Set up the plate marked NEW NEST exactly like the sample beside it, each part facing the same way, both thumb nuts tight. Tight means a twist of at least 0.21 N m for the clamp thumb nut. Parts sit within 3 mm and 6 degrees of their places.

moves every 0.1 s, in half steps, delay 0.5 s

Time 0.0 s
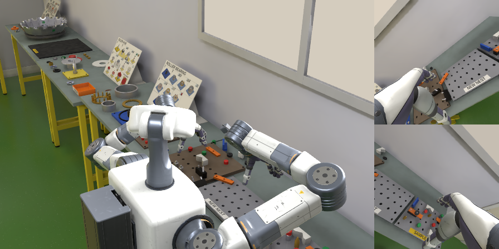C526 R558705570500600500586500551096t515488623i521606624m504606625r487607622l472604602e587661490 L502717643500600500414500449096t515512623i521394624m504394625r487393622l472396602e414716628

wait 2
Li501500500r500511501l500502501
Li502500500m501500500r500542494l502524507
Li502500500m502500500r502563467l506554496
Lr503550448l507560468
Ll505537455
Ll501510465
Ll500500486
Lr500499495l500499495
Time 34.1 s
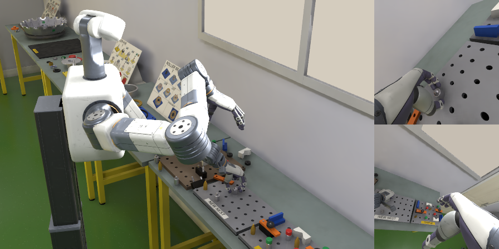C526 R528666588500600500599500517096t515488623i521606624m504606625r487607622l472604602e499633501 L548773649503600502404504473031t515476624i524430625m506430625r490460561l478460556e452725687

L492484618
L492490620
L492490618
L490490620500498502500
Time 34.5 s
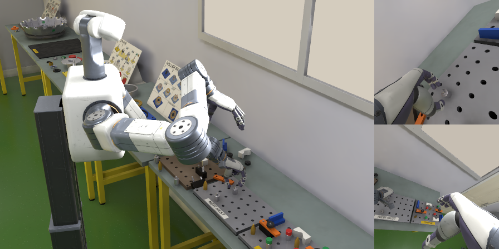C526 R528666588500600500599500517096t515488623i521606624m504606625r487607622l472604602e499633501 L547767657504600502404504473038t515480624i523427625m506426625r490460565l478461559e450724694

L492492620
L492498620
L492506610498500500500e477466550
L492518590e481474538
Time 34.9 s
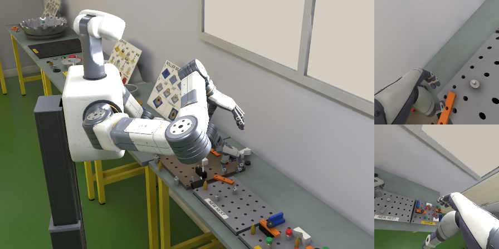C526 R528666588500600500599500517096t515488623i521606624m504606625r487607622l472604602e499633501 L546764676503600501404503473039t515480624i523426625m506426625r490460566l479461559e445720705

L495524562
L497526530
L500518508
L500512500
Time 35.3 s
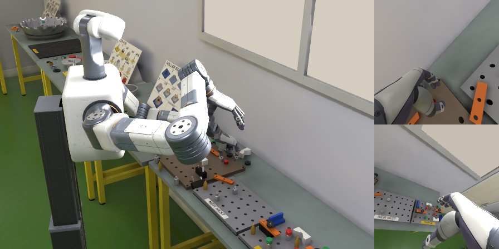C526 R528666588500600500599500517096t515488623i521606624m504606625r487607622l472604602e499633501 L544763702502600501404502472039t515480624i523426625m506426625r490460566l479461559e439713719

hold
hold
hold
L500508498
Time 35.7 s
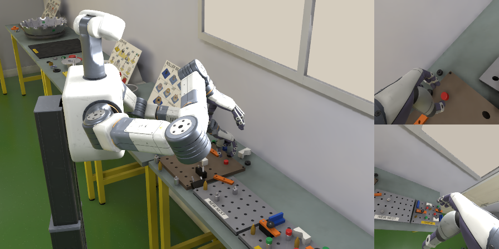C526 R528666588500600500599500517096t515488623i521606624m504606625r487607622l472604602e499633501 L543767712502600500404502473039t515480624i523426625m506426625r490460566l479461559e437711721

L500516498500500502500t500496500i500504500m500504500
L500528498i500502500m500502500r500499499
L500532500i500504500m500504500r500499500
L500530500t500495500i500505500m500505500
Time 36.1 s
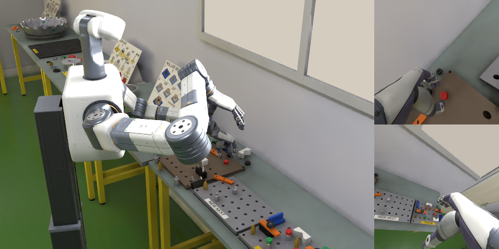C526 R528666588500600500599500517096t515488623i521606624m504606625r487607622l472604602e499633501 L543768712502600500404502473039t515480624i523426625m506426625r490460566l479461559e437711721

L500522500t500497500i500502500m500502500r500500499
L500512500i500503500m500503500r499500500
L500506500t500498500i500504500m500504500
Lr500500501
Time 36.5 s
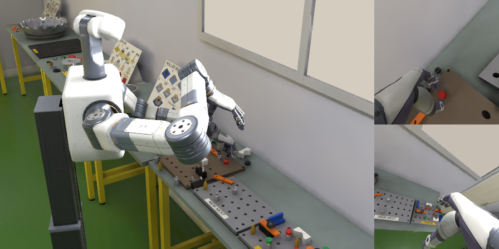C526 R528666588500600500599500517096t515488623i521606624m504606625r487607622l472604602e499633501 L543771712501600500404501473034t515477624i523429625m506428625r490460566l479461559e437712720

Lt500497500i500505500m500504500
Lt500497500m500503500
hold
Lt500501500m500501500
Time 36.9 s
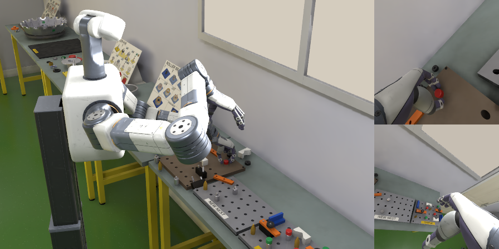C526 R528666588500600500599500517096t515488623i521606624m504606625r487607622l472604602e499633501 L543775712501600500404501473026t515474624i523433625m506433625r490460566l479461559e438713718

Lt500495499i500503499m500502499r500500499l500500499
Lt501489497i499505498m500505498r500500497l500500497
Lt501486496i499506498m500506497
Lt501488497r500500497l501500497
Lt501488497i499507498m499506498r500500497l501499498
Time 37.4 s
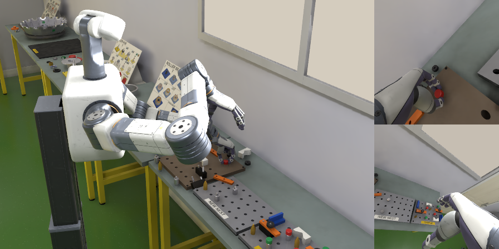C526 R528666588500600500599500517096t515488623i521606624m504606625r487607622l472604602e499633501 L543775712501600500404501473019t515471624i523438625m506437625r490460566l479461559e438713718

Lr500500497l501499498
L500494500r500500497l500500498
L500484500
L502470488r500499497l500500498
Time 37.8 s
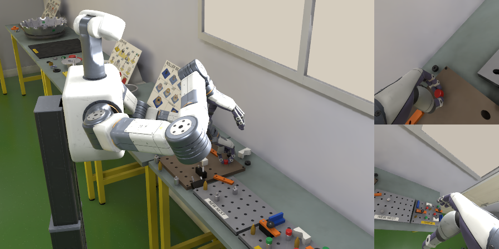C526 R528666588500600500599500517096t515488623i521606624m504606625r487607622l472604602e499633501 L543775712501600500404501473016t515469623i523439625m507438624r490460563l479461557e438713718

L503460466
L505456438
L506460416r499499498l500499499
L508468400
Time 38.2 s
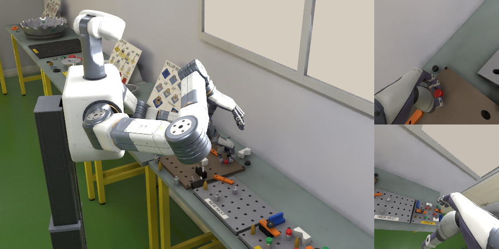C526 R528666588500600500599500517096t515488623i521606624m504606625r487607622l472604602e499633501 L543775712501600500404501473015t515469624i523439625m506439625r490460560l479460554e438713719

L510478396
L510482394t500488497r500498499l500499499
L510484394e535518453
L508482394500500502500
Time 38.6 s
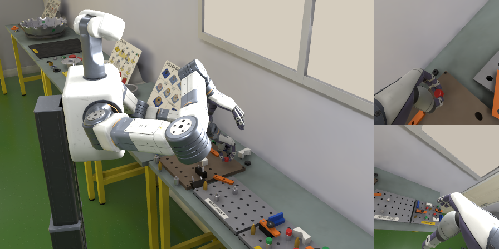C526 R528666588500600500599500517096t515488623i521606624m504606625r487607622l472604602e499633501 L543767704501600500404501473015t515469624i523439625m506439625r490459558l479460552e439714717

L508482396
L508486394
L510490394
L508498402
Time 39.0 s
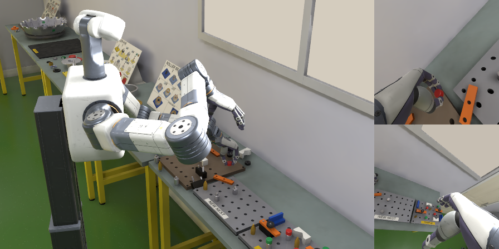C526 R528666588500600500599500517096t515488623i521606624m504606625r487607622l472604602e500633501 L545763687501600500404501472015t515469624i523439625m506439625r490458556l478459551e443718711

L506510416
L505520442
L503522468
L500518492
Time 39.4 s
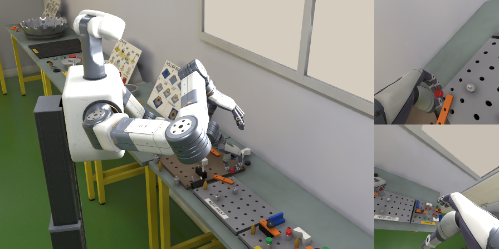C526 R528666588500600500599500517096t515488623i521606624m504606625r487607622l472604602e499633501 L546760667500600500404500472015t515469624i523439625m506439625r490457556l478458551e450721700

L500512500
hold
Lt502489497i499506498m500505498
hold
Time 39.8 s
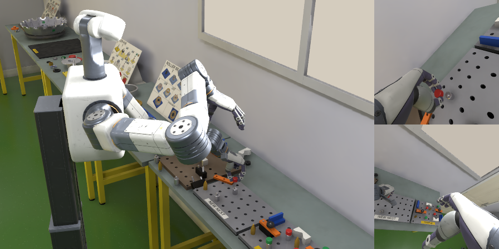C526 R528666588500600500599500517096t515488623i521606624m504606625r487607622l472604602e500633501 L548762650500600500404500472015t515469624i523439625m506439625r490457556l478458551e455723688

hold
L498504500498500498500e498498508
L496506498496500498500
L498510498
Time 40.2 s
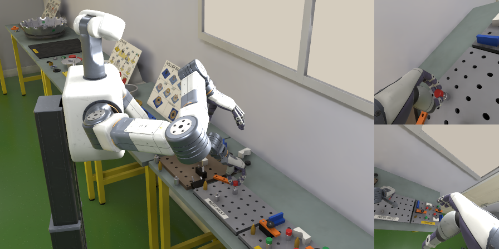C526 R528666588500600500599500517096t515488623i521606624m504606625r487607622l472604602e499633501 L548764649500600500404500472015t515469624i523439625m506439625r490457556l478458551e454724688

L500512498
L500514500
L500514500
L500512500
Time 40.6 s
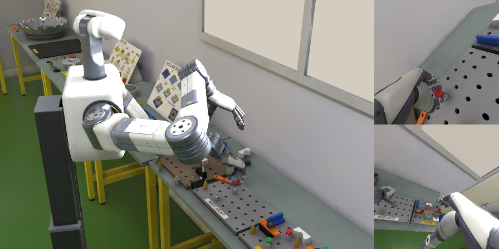C526 R528666588500600500599500517096t515488623i521606624m504606625r487607622l472604602e499633501 L548764649501600500404501472015t515469624i523439625m506439625r490457556l478458551e454724688

L500510500
L500506500
L500504500
hold
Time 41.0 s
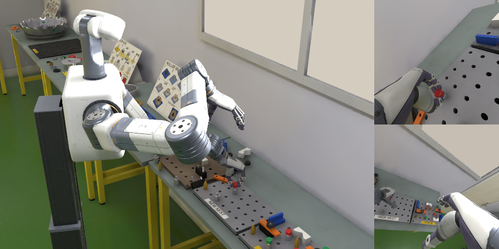C526 R528666588500600500599500517096t515488623i521606624m504606625r487607622l472604602e499633501 L548766649501600498404501472015t515469624i523439625m506439625r490457556l478458551e453724689

hold
hold
Lt500494498i500503499m500502499
L500498500t500499500i500501500m500501500
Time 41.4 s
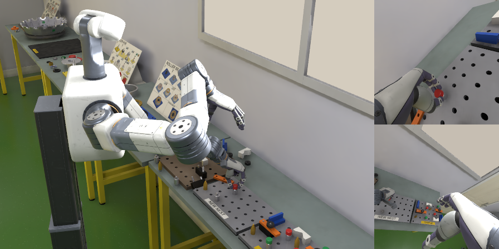C526 R528666588500600500599500517096t515488623i521606624m504606625r487607622l472604602e499633501 L548768649501600498404501472015t515469624i523439625m506439625r490457556l478458551e453724688

L500498500500502500500t500502500i500498500m500498500
Lt500504500i500496500m500496500
Lt500506500i500492500m500492500r500501502l500501501
Lt500506500i500493500m500493500r500504504l501503503
Lt500503500r500501505l500501504
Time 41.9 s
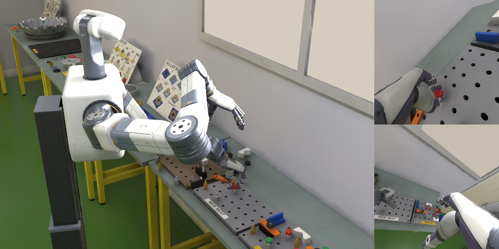C526 R528666588500600500599500517096t515488623i521606624m504606625r487607622l472604602e499633501 L548768649501600498404501472016t515470624i524439625m506439625r490457556l478458551e453724688

Lr500501503l500501503
L500492502m501500500r500499504l500499504
L498476504l501501504
L496462524t500504500i500496500m500496500r500499503l501501504
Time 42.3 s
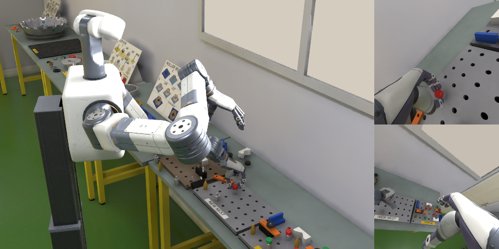C526 R528666588500600500599500517096t515488623i521606624m504606625r487607622l472604602e499633501 L548768649501600498404501473027t515475624i524433625m506432625r490458557l478459551e453724689

L491456556r500500502
L486464590
L484476610r500501501
L484490620r500501501e462478579
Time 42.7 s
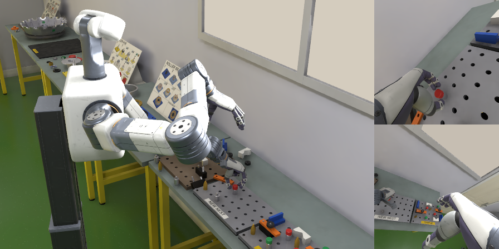C526 R528666588500600500599500517096t515488623i521606624m504606625r487607622l472604602e499633501 L548767649501600498404501473032t515477624i524430625m506430625r490459562l478460556e453724689

L484496622e458474579
L482502622e457472573
L482504622500498500500e457470565
L482506624e457468563
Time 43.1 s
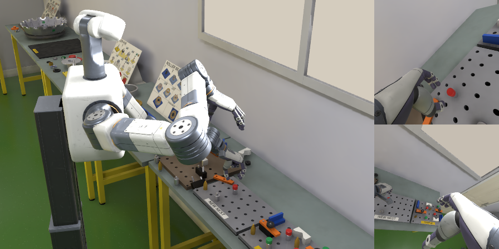C526 R528666588500600500599500517096t515488623i521606624m504606625r487607622l472604602e499633501 L546760661501600499404501473039t515480624i524426625m506426625r490459565l479461559e449722699

L482506624e459466559
L484506622e463464553
L484506620502500500500
L482506620
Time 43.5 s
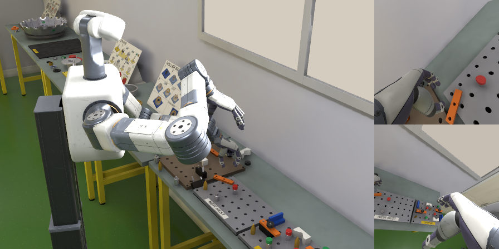C526 R528666588500600500599500517096t515488623i521606624m504606625r487607622l472604602e499633501 L543759684501600498404501473040t515481624i524426625m506426625r490460566l479461559e441716713

L482506622
L484504622
L484504624
L484506620
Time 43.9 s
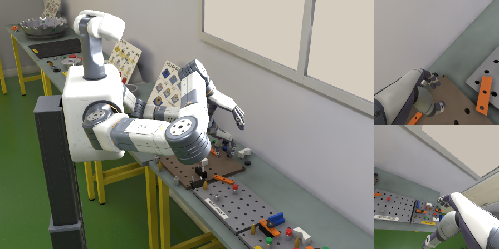C526 R528666588500600500599500517096t515488623i521606624m504606625r487607622l472604602e499633501 L540760704501600499404501473040t515481624i524426625m506426625r490460566l479461559e435711721

L482508622
L482512620
L482518620502498498500
L486530604
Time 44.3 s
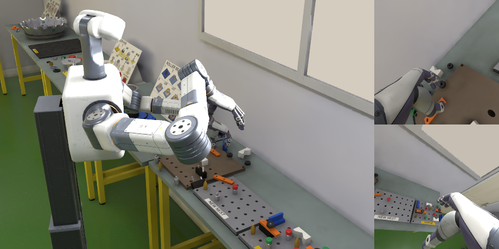C526 R528666588500600500599500517096t515488623i521606624m504606625r487607622l472604602e499633501 L536761730501600499404501473040t515481624i524426625m506426625r490460566l479461559e429703731

L488540584
L493542550
L498534524
L500520506
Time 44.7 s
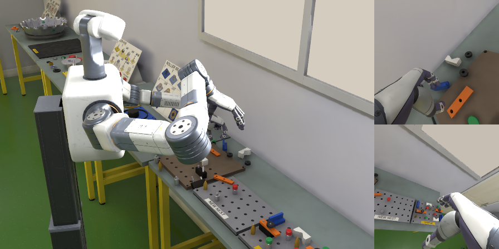C526 R528666588500600500599500517096t515488623i521606624m504606625r487607622l472604602e499633501 L532763753501600499404501473040t515481624i524426625m506426625r490460566l479461559e429698734

L500510500
hold
L500502500
hold
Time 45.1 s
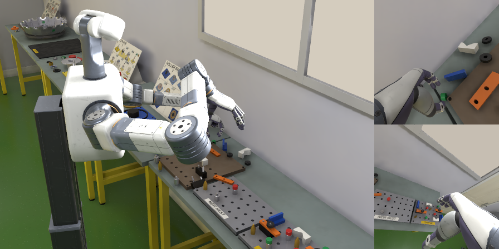C526 R528666588500600500599500517096t515488623i521606624m504606625r487607622l472604602e499633501 L530770768502600500404501472040t515481624i524426625m506426625r490460566l479461559e434699732

hold
hold
L500508502
L502516504500502500500t500496500i500504500m500504500
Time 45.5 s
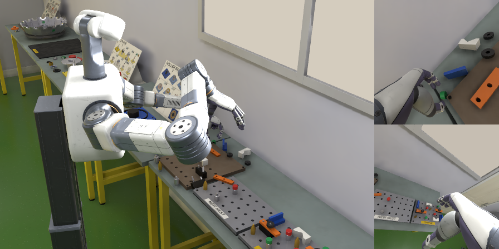C526 R528666588500600500599500517096t515488623i521606624m504606625r487607622l472604602e499633501 L530772768502600500404502472040t515481624i524426625m506426625r490460566l479461559e434700732

L502528504t501496500i500501500m500501500
L502532502t500496500i500503500m500503500
L502530500t500493500i500508500m500508500
L502520500t500497500i500502500m500502500
L500512498i500503500m500503500
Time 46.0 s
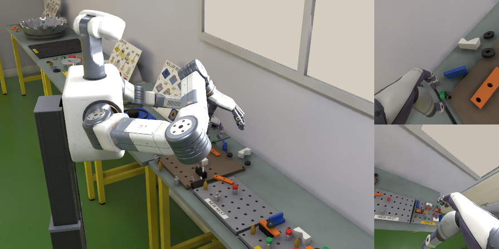C526 R527666588500600500599500517096t515488623i521606624m504606625r487607622l472604602e499633501 L530774769502600500404502472038t515480624i524427625m506427625r490460566l479461559e435700731

L498506500t500497500i500504500m500504500
Li500504500m500504500
Li500505500m500504500
Lt500497500m500503500
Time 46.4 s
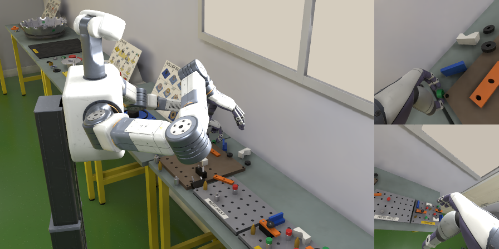C526 R528666588500600500599500517096t515488623i521606624m504606625r487607622l472604602e499633501 L531779769502600500404502473025t515473624i524433625m506433625r490460566l479461559e439702728

Li500502500m500501500
Lt501492498i499503499m500502499r500500498l500499498
Lt501487496i499506498m500504498r500500497l501500497
Lr500500497l501500497
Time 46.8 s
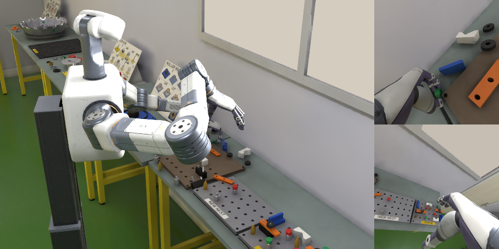C526 R528666588500600500599500517096t515488623i521606624m504606625r487607622l472604602e499633501 L531780769502600500404502473020t515471624i524436625m506436625r490460566l479461559e439703728

Lt501489497i499509497m500505498r500500497l501499497
Lt502490497i498510497m500503499r500500497l501500497
L500494500t502492498i498509497m500501500r500500497l500500498
L500484500t502494499i498507498m500500501r500500497l500500498
L500470490l500499498
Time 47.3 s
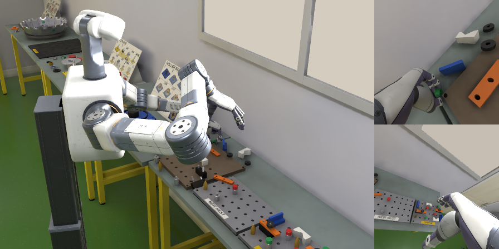C526 R528666588500600500599500517096t515488623i521606624m504606625r487607622l472604602e499633501 L531780769502600500404502473014t515467623i524437626m506440624r490460563l479461557e439703728

L499454472t502493498r500499498
L499448442i499508498l500499499
L498448412r500499498l500499499e448482525
L496460388t501492498
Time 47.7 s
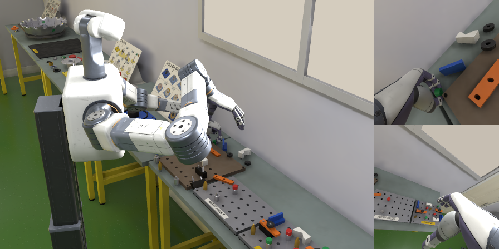C526 R528666588500600500599500517096t515488623i521606624m504606625r487607622l472604602e499633501 L531779769502600500404502473013t515467623i524437625m506441624r490460560l479461554e438702729

L496468376t501491498m500501500r499499499l500499499
L496480374
L498482374t501492498r499498499
L498486374t502493498i499507498
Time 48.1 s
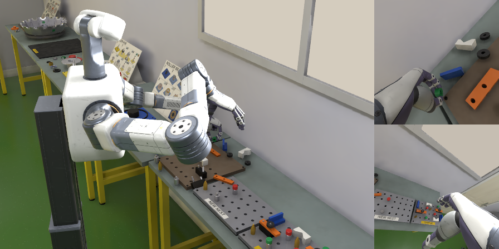C526 R528666588500600500599500517096t515488623i521606624m504606625r487607622l472604602e499633501 L531771762502600501404502473014t515468624i524437626m506441624r490459558l479459552e430700733

L498486374t502495499i499506499m500499500r500499500
L496488372t501496499r500500501l500500501
L496486372r500501502
L496486372t501497499i499505498m501499500r500501502l501501502
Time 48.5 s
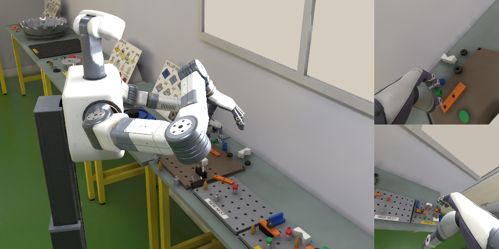C526 R528666588500600500599500517096t515488623i521606624m504606625r487607622l472604602e499633501 L530765738502600501404502473013t515468624i524437626m506441625r490458556l478458551e424702732

L496486372r500501502l501501502
L498488374t501497500m500499501r500501502l501501502
L498486374t501494499i499506498m500500501e535540447
L498486372t502491498i498507498m500502499r500500499l500500499e537538443
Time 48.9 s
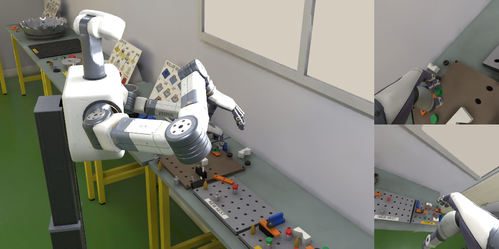C526 R528666588500600500599500517096t515488623i521606624m504606625r487607622l472604602e499633501 L530762714502600500404502473014t515468624i524437626m506440625r490457557l478458551e425709727

L496486372t502492498i498506499m500502499r500499498e539536437
L496488374t502493498
L496490374t501494499i499505499
L496494374t501496499m500499500r500500501l501500501
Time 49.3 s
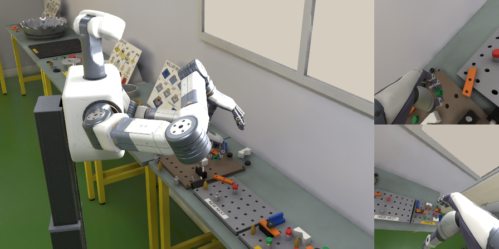C526 R528666588500600500599500517096t515488623i521606624m504606625r487607622l472604602e499633501 L529759690502600500404502473016t515469624i524438625m506439625r490459559l479459554e429717717

L496500372r500501502
L496514386t501497500i500504499r500501503l501501502e532522423
L498530412m500499501l500501502e519514440
L499536444r500500502l500501502
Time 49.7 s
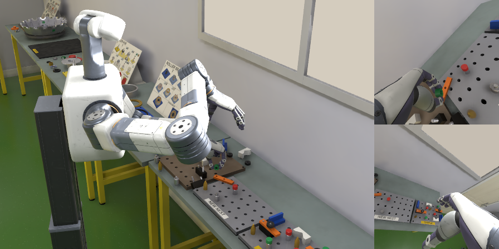C526 R528666588500600500599500517096t515488623i521606624m504606625r487607622l472604602e499633501 L528757666502600500404502473015t516469624i523438626m506440625r490458558l478459553e436724704

L499532474t500497499i499503499r500500502l500500502
L500520494m500501500
L500512502t500498499r500501502l500500502
hold
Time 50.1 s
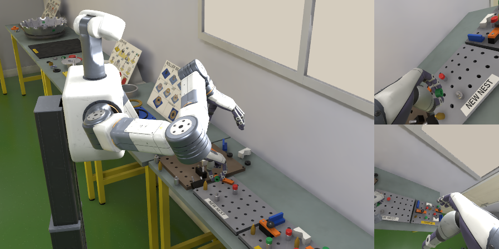C526 R528666588500600500599500517096t515488623i521606624m504606625r487607622l472604602e500633501 L528757645502600500404502473016t515469625i524438626m506439625r490459560l479460554e441728692

hold
Lr500500501
Lm500499500
hold
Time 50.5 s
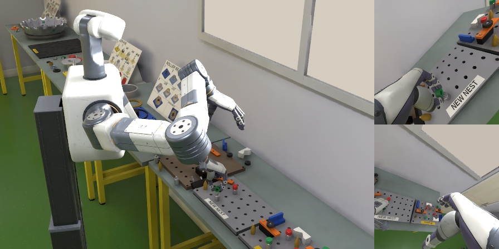C526 R528666588500600500599500517096t515488623i521606624m504606625r487607622l472604602e499633501 L528763638502600500404502473017t515470625i524438626m506439626r490459562l478460557e442729687

hold
L500504500t501496499m500501499
L498510500t501495499r500500499
L498514500498500502500m500501500l501500499
L498514500t501494499i500504499r500499498l501500498
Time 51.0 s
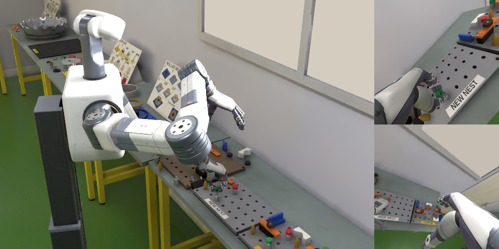C526 R528666588500600500599500517096t515488623i521606624m504606625r487607622l472604602e499633501 L528763638502600500404502473017t515470625i524438626m506439625r490460564l478461558e442729687

L500514500r500499498
L500514500
L500514500t500496499r500500499
L500512500t500497499i499503499
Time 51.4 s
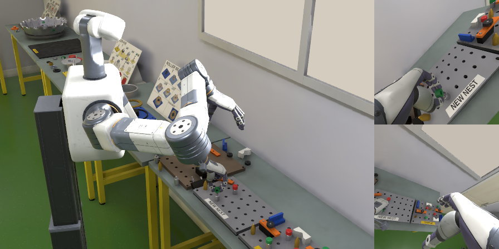C526 R528666588500600500599500517096t515488623i521606624m504606625r487607622l472604602e499633501 L528765638502600500404502473016t515470625i524438626m506439625r490460564l478461558e441729687

Li500499500
L502502500t500501500r500500501l500500501
Lr500500502
Lm500499500
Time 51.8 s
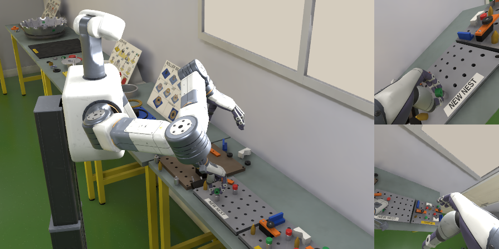C526 R527666588500600500599500517096t515488623i521606624m504606625r487607622l472604602e499633501 L528767638501600499404501473012t515467624i524440625m506440625r490459562l479461556e441730687

L500500500l500500501
Lr500500501
hold
L500498500t500499500i500501500m500501500
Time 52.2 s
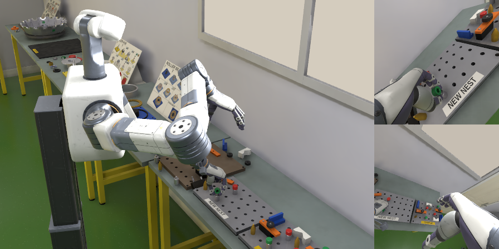C526 R528666588500600500599500517096t515488623i521606624m504606625r487607622l472604602e499633501 L528768638501600499404501473012t515466624i524440625m506440625r490459562l479461556e440730686

L500494500r500500499l500500499
L500490500t500498500
L500488500t500499500
L500490500
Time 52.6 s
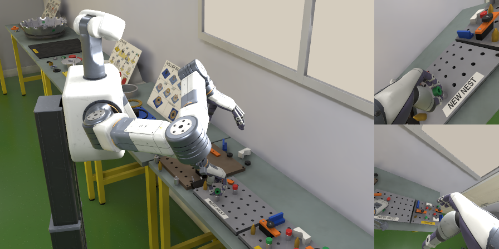C526 R528666588500600500599500517096t515488623i521606624m504606625r487607622l472604602e499633501 L528768638501600499404501473012t515467624i524439625m506439625r490459564l479461558e440730686

Lt500501500i500501500m500501500
L500498500i500499500m500499500r500500501l501500501
hold
hold
